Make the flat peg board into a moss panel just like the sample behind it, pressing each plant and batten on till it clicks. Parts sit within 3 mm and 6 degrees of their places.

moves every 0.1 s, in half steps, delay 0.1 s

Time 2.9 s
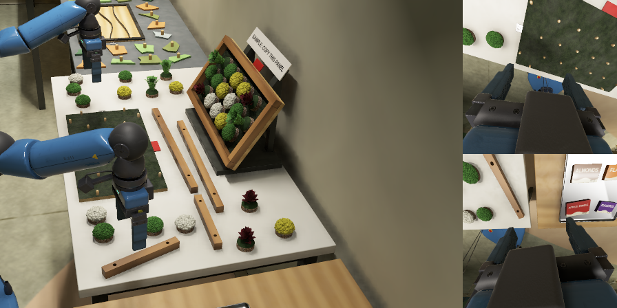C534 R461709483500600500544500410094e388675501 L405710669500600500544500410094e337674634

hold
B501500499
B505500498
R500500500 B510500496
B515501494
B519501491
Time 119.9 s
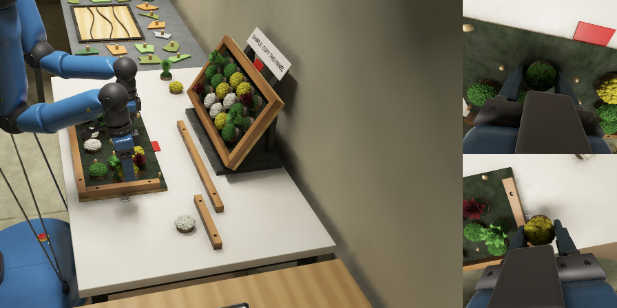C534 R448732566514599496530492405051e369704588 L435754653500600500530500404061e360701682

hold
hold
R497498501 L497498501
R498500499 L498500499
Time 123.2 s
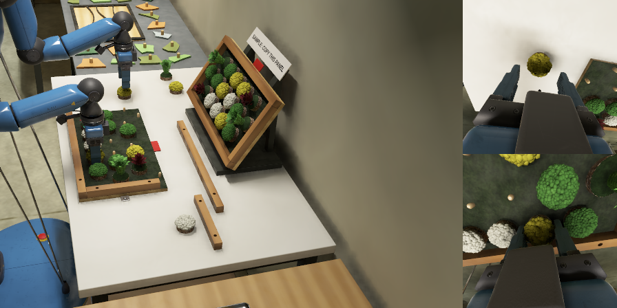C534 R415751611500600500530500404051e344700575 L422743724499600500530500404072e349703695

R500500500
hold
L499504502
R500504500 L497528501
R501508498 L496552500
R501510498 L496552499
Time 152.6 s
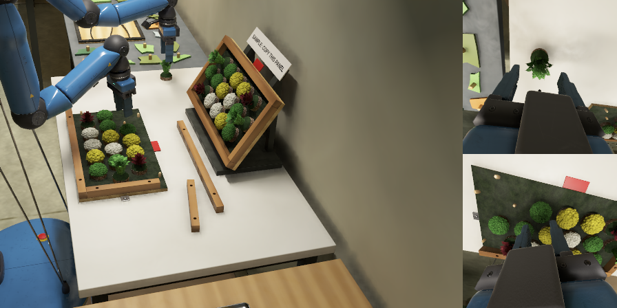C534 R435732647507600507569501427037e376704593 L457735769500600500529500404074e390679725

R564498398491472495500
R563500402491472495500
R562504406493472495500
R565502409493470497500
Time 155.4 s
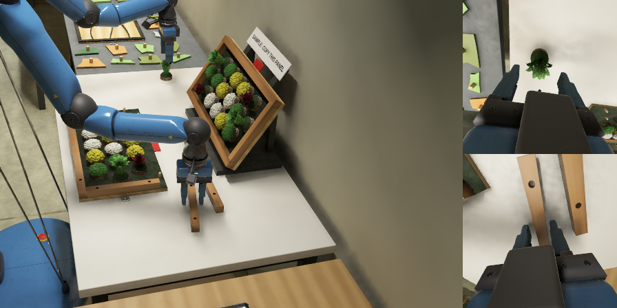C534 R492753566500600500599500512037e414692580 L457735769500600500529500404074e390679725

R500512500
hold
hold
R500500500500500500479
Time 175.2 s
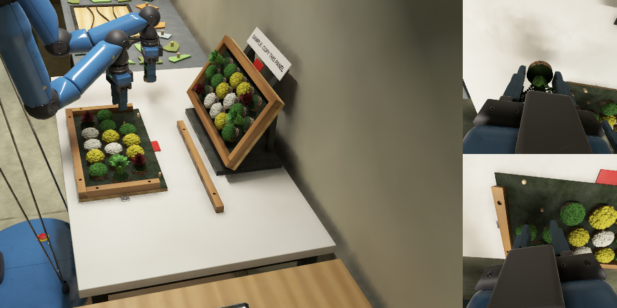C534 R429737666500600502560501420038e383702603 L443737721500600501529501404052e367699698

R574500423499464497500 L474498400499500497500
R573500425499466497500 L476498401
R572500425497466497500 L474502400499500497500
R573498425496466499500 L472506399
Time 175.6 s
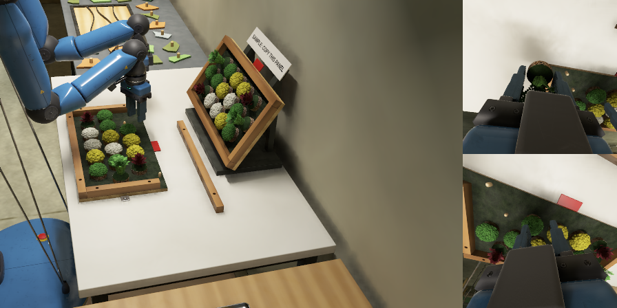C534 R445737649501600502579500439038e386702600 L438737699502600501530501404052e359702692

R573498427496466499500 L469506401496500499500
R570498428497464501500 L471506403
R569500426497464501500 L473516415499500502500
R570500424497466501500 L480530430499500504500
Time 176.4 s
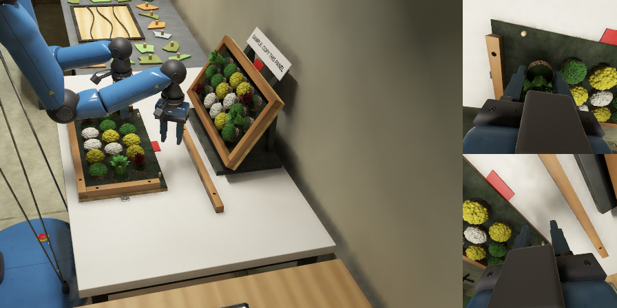C534 R477737616499600500599501487038e404697596 L429746669500600500530500404052e352703687

R573500425499466497500 L503514499
R572502425501466498500 L501510498
R570498424500466500500 L501508498
R568498429498468499500 L500506500
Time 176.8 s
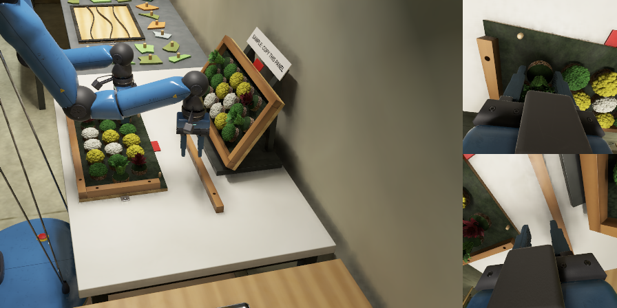C534 R493737599499600500599501513038e417691591 L429750669500600500530500404052e352703687

R554508448499476497500 L499506502
R535516470499484497500 L499508502
R518512487 L499506502
R505504498500498500500 L500506500
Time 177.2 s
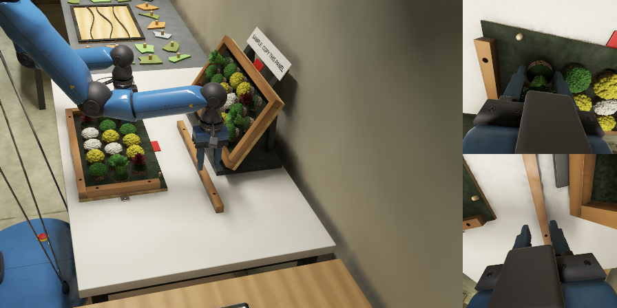C534 R503739589500600500596500529038e424686588 L429751669500600500530500404052e352703687

L500504500
hold
hold
hold
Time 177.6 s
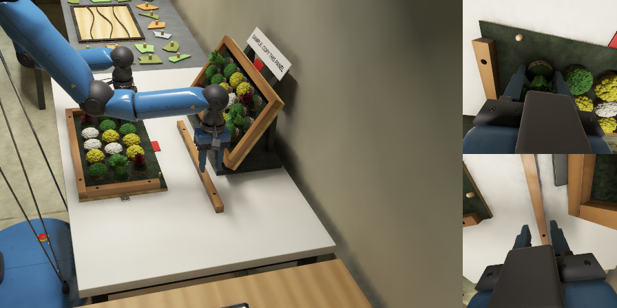C534 R503739589500600500596500530038e424686588 L429752669500600500530500404052e352703687

hold
R491500529
R480502559 L500498500
R473504577
R471504587
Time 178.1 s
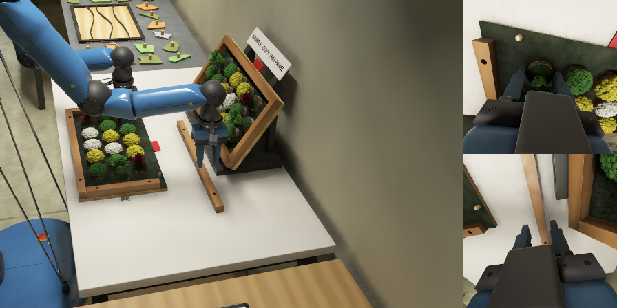C534 R500740599500600500596500529038e421688593 L430752669500600500530500404052e352703687

R470516591500498500500
R474530584
R480546559 L500504500
R488554532 L500508500
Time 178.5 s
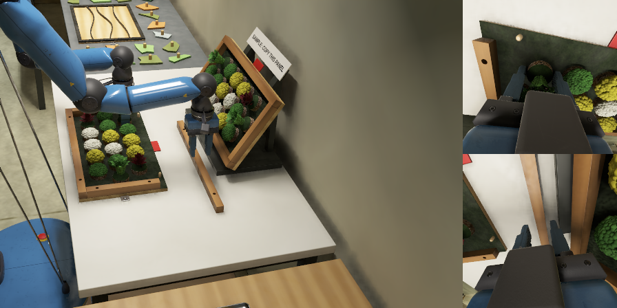C534 R494746617500600499595501530038e417690599 L430752669500600500530500404052e352703688

R495550513 L498510499
R500536504501500498492 L498508499
R502522501 L500508500
R500514500 L498510499
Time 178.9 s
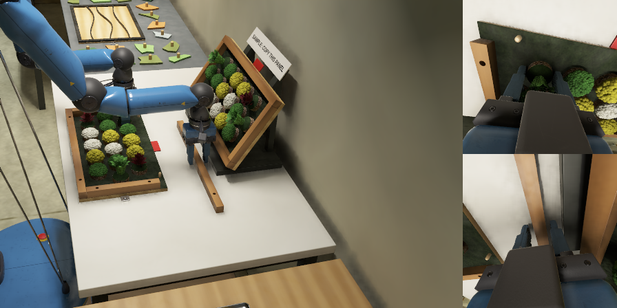C534 R493755619500600499595500530038e417690600 L430753669499600500530500404052e352703687

hold
hold
R500500500500500500479
R500500500
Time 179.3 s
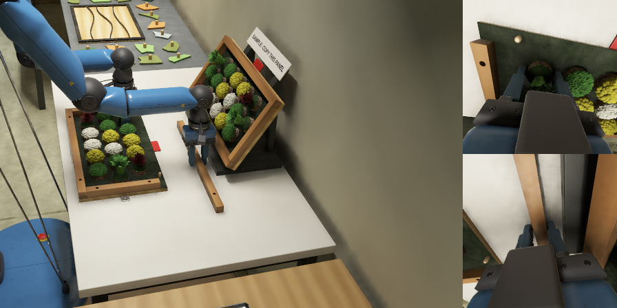C534 R493756619501600499595500530022e417690600 L430753669500600500530500404052e352703687

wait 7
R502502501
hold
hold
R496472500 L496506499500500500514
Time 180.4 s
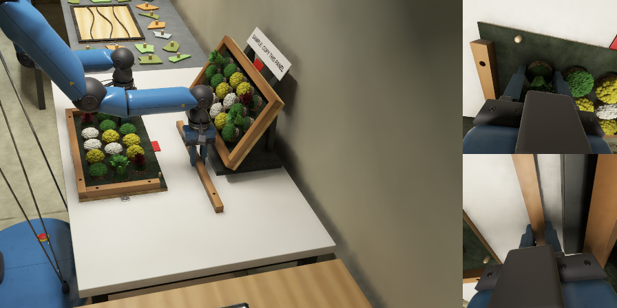C534 R493756619500600499595500530021e417690600 L430753669500600500530500404052e352703687

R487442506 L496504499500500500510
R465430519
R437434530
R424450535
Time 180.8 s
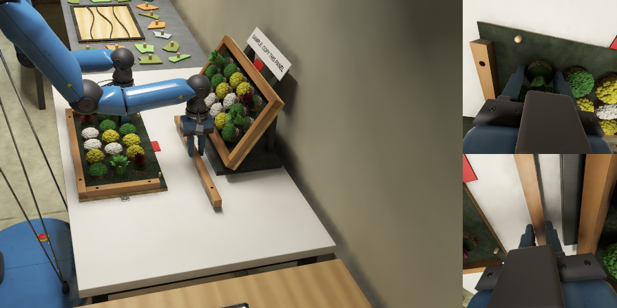C534 R488744621501600499595499530022e410694600 L430754669500600500530501404066e351703687

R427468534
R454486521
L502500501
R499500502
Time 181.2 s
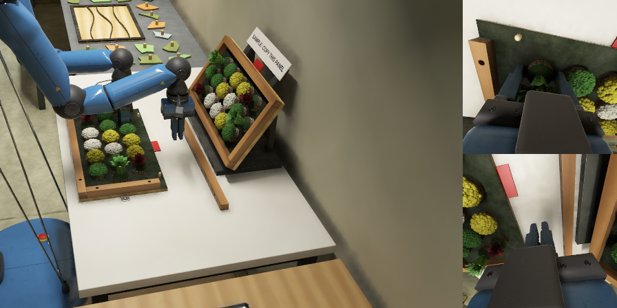C534 R476738627501600499595499530008e403697600 L429754669500600500530500404062e351703688

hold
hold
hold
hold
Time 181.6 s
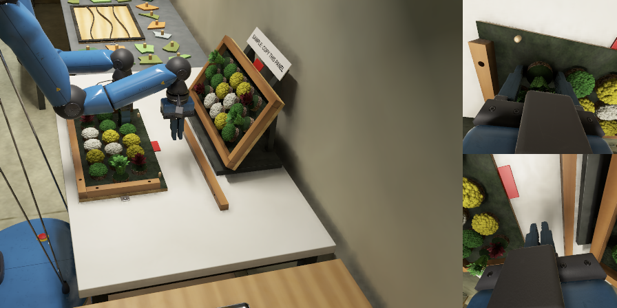C534 R476738627500600499595500530008e403697600 L430754669500600500530500404062e351703688

hold
R530502490502500494527 L500468500
R561504480505500487500 L500436500499500497500
R578514474507498481500 L501414503498500489500
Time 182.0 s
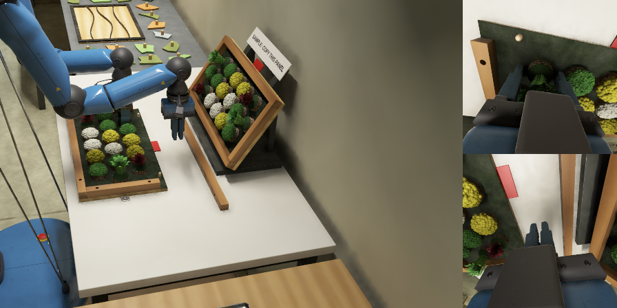C534 R480738626504600501595496530008e406696600 L429749669500600500530500404062e352703687

R583528472507498481500 L498408510496500481510
R566544478504498491500 L485418535500500478500
R544554487498498499500 L470434561502500479500
R519544494495500507500 L460452581505498482500
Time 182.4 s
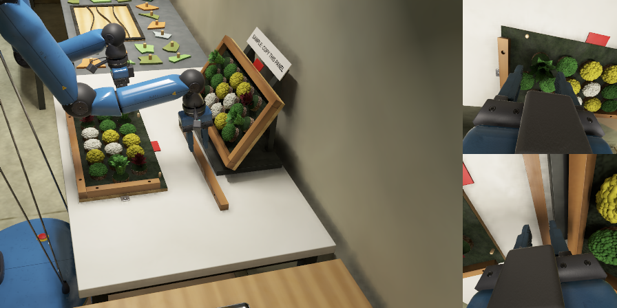C534 R496746621512599504594488531035e413692599 L428730674514599499529495404072e345704690

R505526498496500511500 L457468591508498486500
R500516500496500509500 L452484593507500492500
R498514499498500506500 L451496590505500498500
R496512499499500504500 L460500572
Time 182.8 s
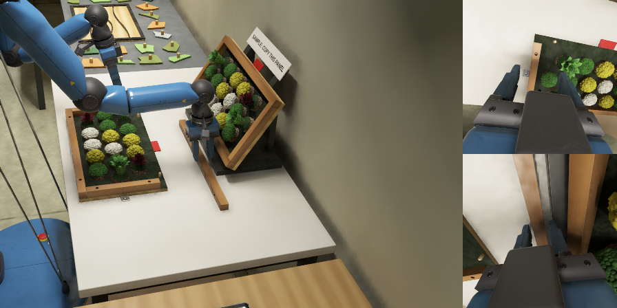C534 R497752620505600501595495532035e418689600 L418724694523597502529495404072e332704690

R498508499 L472502551504500501500
R498504499499500502500 L486502527
hold
R500506500
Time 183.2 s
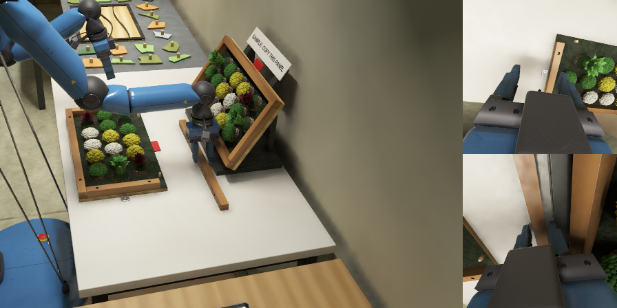C534 R497753620504600501595496532035e418689600 L413724703523597504529497404072e329704689

R500506500500500500474
hold
L502500501
hold
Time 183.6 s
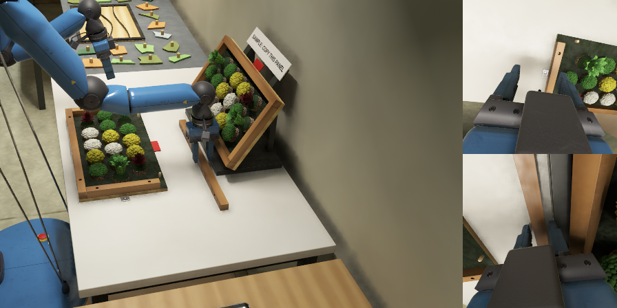C534 R497753620504600501595496532035e418689600 L413724703523597504529497404072e329704689

hold
hold
hold
L500500500
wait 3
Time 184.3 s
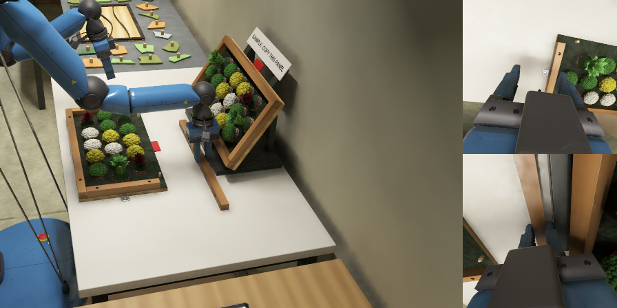C534 R497753620504600501595496532023e418689600 L413724703523597504529497404072e329704689

hold
L502500501
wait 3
R496492505504500491500
R493484508507500481500
R488482515509500471500
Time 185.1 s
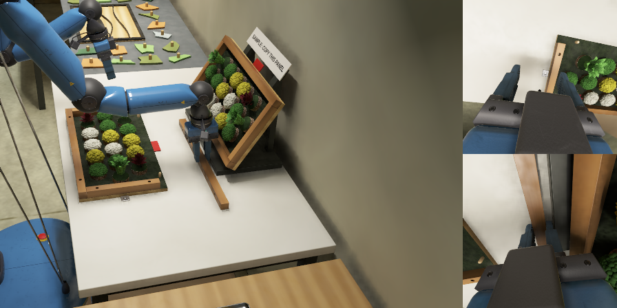C534 R496752621511599503594489531023e413692599 L414725703523597504529497404072e329704689

R484484524511500466500
R482488530512500464500
R484490530512502464500
R486494531514502464500
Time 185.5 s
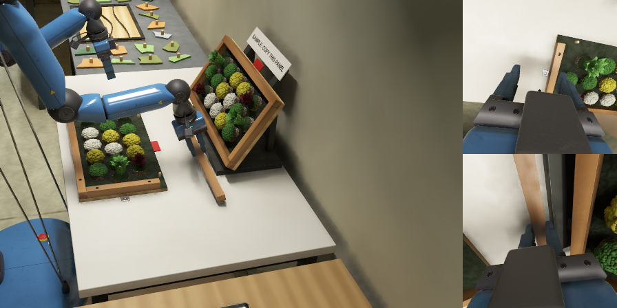C534 R493749627537592511588462529023e396700596 L413724703523597504529497404072e329704689

R487498534514500464500
R489500534512500464500
R489500534512500464500
R489500534512500464500
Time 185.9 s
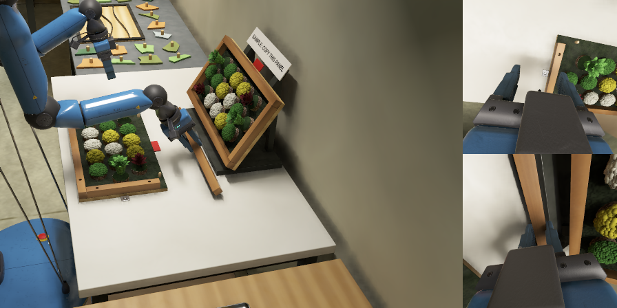C534 R491749635560578519574437523023e382703593 L413724703523597504529497404072e329704689

R490502531512500464500
R495506524511500466500
R495510518509500471500
R496510509507500481500 L500500500
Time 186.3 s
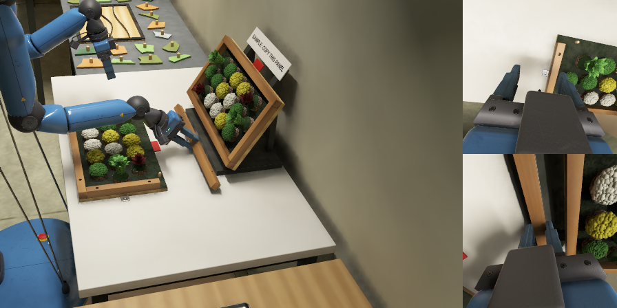C534 R489751640577559524556419518023e374704590 L413724703523597504529497404072e329704689

R499512502504500489500
R500512500502500494500
R500510500
hold
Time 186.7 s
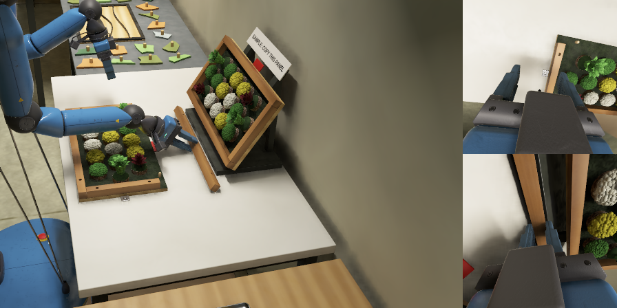C534 R489753641581554525551416516023e374704590 L413724703523597504529497404072e329704689

hold
hold
R498506499500500500514
R498506499500500500505
hold
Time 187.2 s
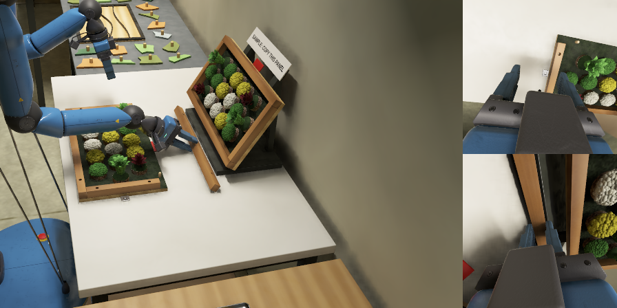C534 R489753641581553525550415516023e373704590 L413724703523597504529497404072e329704689

hold
R498508499499500504500
hold
hold
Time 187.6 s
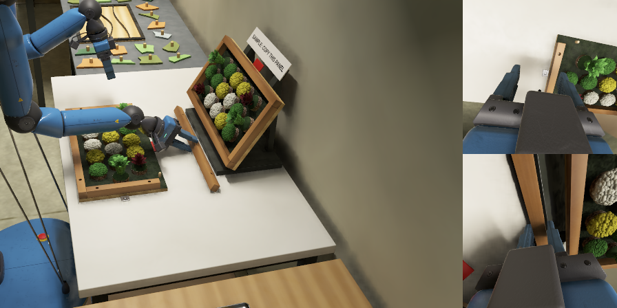C534 R490753641581553525551415516027e374704590 L413724703523597504529497404072e329704689

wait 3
R496506499
R491506496
R485504494
R479504494
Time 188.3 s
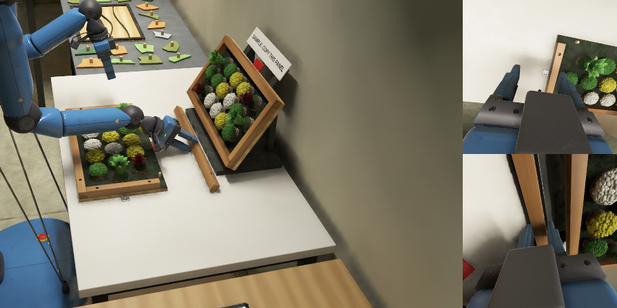C534 R489753640581553525550415516027e372704589 L413725703523597504529497404072e329704689

R477502493
R476502491
R478502491
R483500494
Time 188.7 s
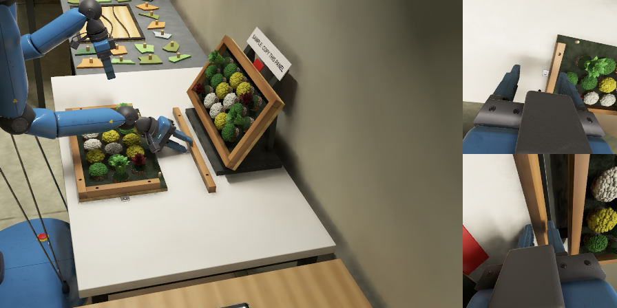C534 R484753639581553525551415516028e368704587 L413724703523597504529497404072e329704689

R488486498499500504510
R494462498498500506500
R504450495495500513500
R511458489493500525500
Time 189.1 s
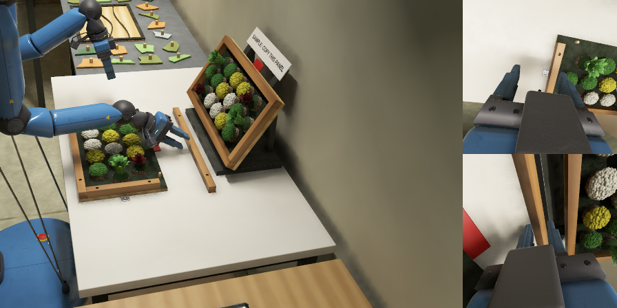C534 R483746638578558524555419517032e367704586 L413724703523597504529497404072e329704689

R513470483490500531500
R512480479490500532500
R513488477489500534500
R516492474489500534500
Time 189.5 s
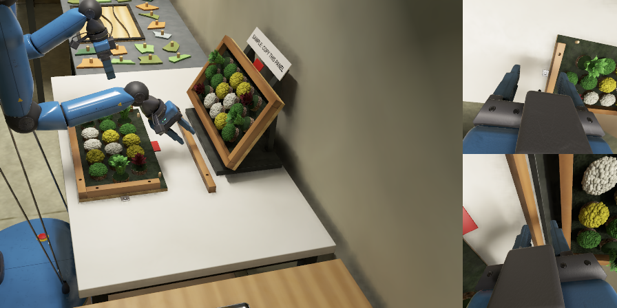C534 R485741633561577519573436523038e377704591 L413724703523597504529497404072e329704689

R518496470490500532500
R518496470490500532500
R518498469489500534500
R522498465489502534500
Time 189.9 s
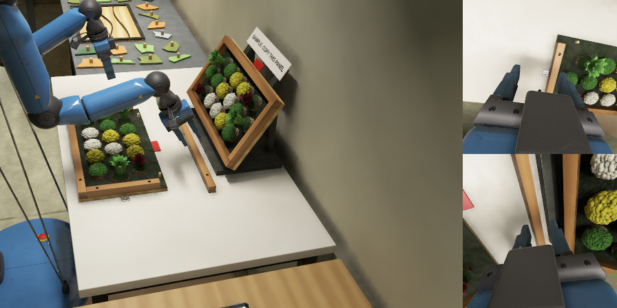C534 R489740627540591513587458527038e392701595 L413724703523597504529497404072e329704689

R522498465490502532500
R522498464490500532500
R521500463490500532500
R521500463488500532500
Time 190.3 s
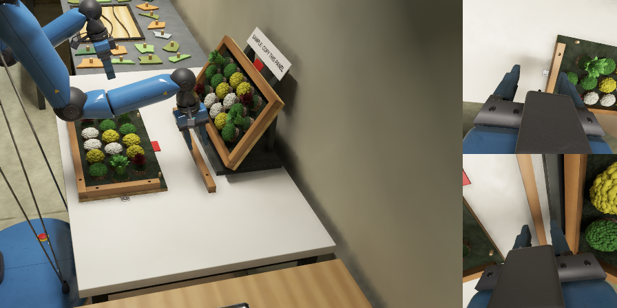C534 R494740619516599505594483529038e409695597 L413724703523597504529497404072e329704689

R517498466490500526500
R515498472495500519500
R510500478496500511500
hold
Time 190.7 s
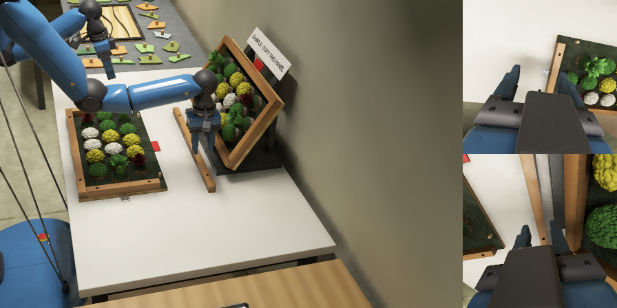C534 R498740612500600500595500530038e420689598 L413724703523597504529497404072e329704689

hold
R498498499500500500500
hold
hold
R490500526
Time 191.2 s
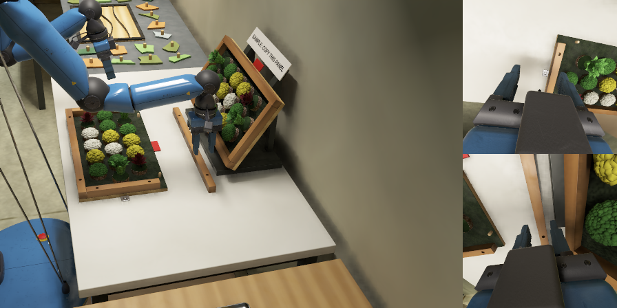C534 R497740612500600500595500530038e420688597 L413724703523597504529497404072e329704689

R477500555
R465502574
R462506584
R469518587
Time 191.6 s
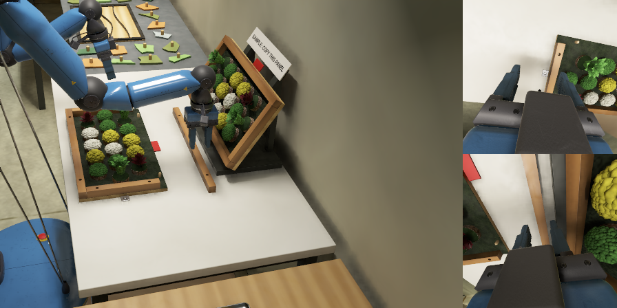C534 R492740625500600499595500530038e416690603 L413724703523597504529497404072e329704689

R481532583
R491548563
R495556536
R498548516
